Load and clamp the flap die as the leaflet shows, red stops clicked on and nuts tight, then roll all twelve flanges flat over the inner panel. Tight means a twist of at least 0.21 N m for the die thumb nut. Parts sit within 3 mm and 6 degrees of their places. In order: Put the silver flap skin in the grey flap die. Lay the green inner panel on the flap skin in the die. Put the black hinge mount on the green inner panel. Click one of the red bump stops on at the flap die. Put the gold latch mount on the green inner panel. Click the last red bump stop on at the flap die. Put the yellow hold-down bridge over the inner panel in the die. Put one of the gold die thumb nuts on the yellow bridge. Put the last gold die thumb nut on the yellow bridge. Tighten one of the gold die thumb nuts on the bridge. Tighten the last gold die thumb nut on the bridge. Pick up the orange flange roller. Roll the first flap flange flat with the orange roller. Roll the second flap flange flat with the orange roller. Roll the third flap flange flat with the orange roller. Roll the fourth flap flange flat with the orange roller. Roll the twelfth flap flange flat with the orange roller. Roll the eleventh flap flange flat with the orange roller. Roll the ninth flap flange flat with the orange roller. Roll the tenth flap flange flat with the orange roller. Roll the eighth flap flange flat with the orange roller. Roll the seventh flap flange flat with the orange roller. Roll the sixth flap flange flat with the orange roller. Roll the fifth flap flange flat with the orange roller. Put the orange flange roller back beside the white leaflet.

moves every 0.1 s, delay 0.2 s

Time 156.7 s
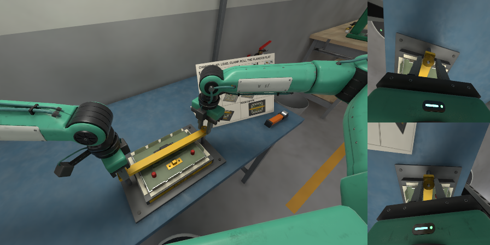C545 R522612352501600499573499431029e612546334 L453611307500600500427500569038e364537287 E490545

L501500499500454500500
L501500499500461500500e500497500
L500499499500470500462
L500499499500483500500
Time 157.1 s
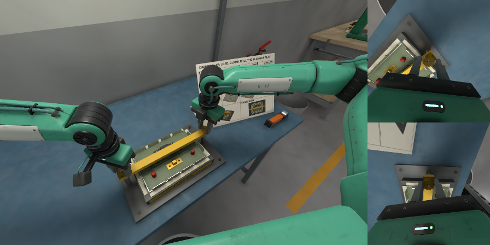C545 R522612352501600499573499431029e612546334 L453611307500600500401500510038e365536287 E490545

L500499499500494500500
hold
hold
R500499500500503500500 L501499499500504500500
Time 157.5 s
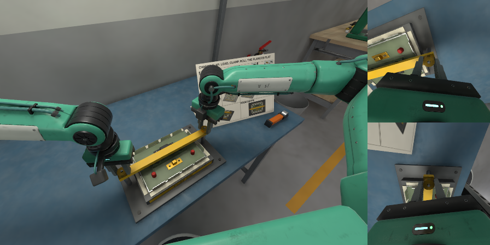C545 R522611352501600499573499431029e612546334 L453611307500600500401500489029e365535287 E490545

R500499500500507500500 L501499499500509500500
R500499500500509500500 L501499499500512500500
R501499500500510500500 L501499499500513500500
R500499500500510500500 L501499499500513500500
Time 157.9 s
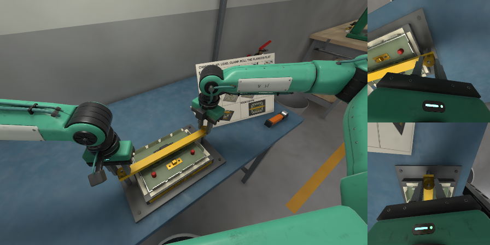C545 R522611352501600499568499427029e612546334 L453611307500600500400500497029e365536287 E490545

R500499500500511500500 L501499499500513500500e501499501
R500499500500511500500 L501499499500513500500
R500499500500510500500 L501499499500513500500
R500499500500510500500 L501499499500513500500
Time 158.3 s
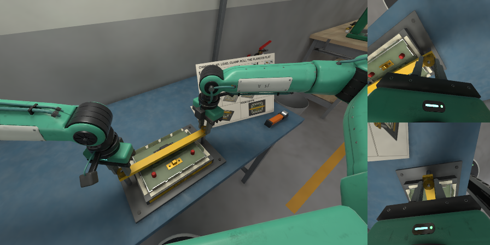C545 R522612352501600499555499417029e612546334 L453611307500600500401500516029e365536287 E490545

R500499500500510500500 L501499499500513500500
R500499500500507500500 L501499499500509500500
hold
hold
